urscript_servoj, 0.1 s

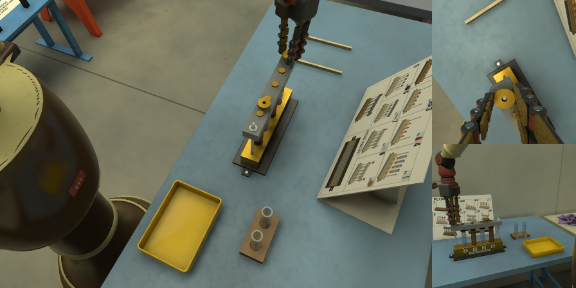R joints -39 46 24 60 0 50 167, 602 469 1035, 0 0 -100, 79 -61 0, 30. Torso joints 422. Camera 648 -200 1668, -20 48 -86, 96 28 -7
servoj([-0.6867, 0.8020, 0.4132, 1.0423, -0.0004, 0.8765, 2.9202])
rq_move(198)
set_torso([0.422])

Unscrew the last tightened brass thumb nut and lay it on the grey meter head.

servoj([-0.6880, 0.8000, 0.4162, 1.0448, -0.0030, 0.8660, 2.9231])
rq_move(213)
